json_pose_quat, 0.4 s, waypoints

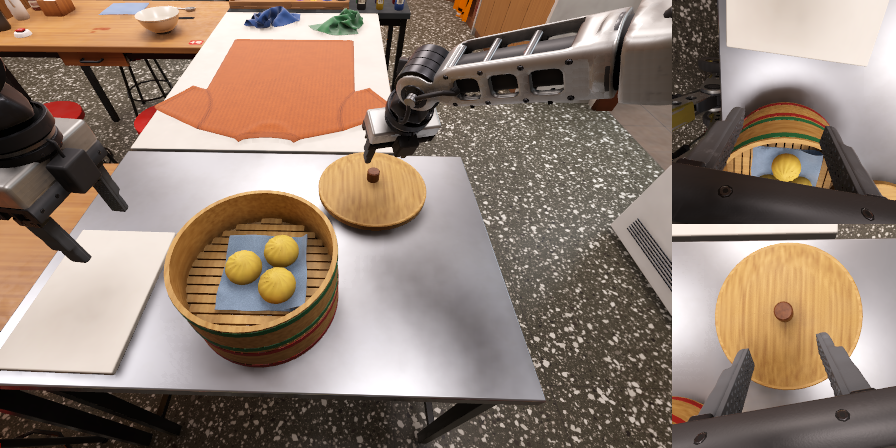R 615 -75 940, 43 11 -90, 25 -97 1, 60. L 365 312 1009, 0 0 -100, 100 -10 0, 72. Base. Head 2 50. Camera 117 3 1323, 64 2 -77, 3 -100 0
{"right": {"position": [0.615, -0.075, 0.940], "rotation": [0.026, -0.966, -0.124, -0.225], "gripper": 0.060}, "left": {"position": [0.365, 0.312, 1.009], "rotation": [0.001, 0.741, 0.672, -0.002], "gripper": 0.072}, "base": [0.000, 0.000, 0.000], "head": [0.034, 0.874]}

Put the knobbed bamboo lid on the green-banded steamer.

{"right": {"position": [0.615, -0.074, 0.940]}, "left": {"position": [0.348, 0.388, 1.012], "rotation": [0.000, 0.742, 0.671, -0.002]}}
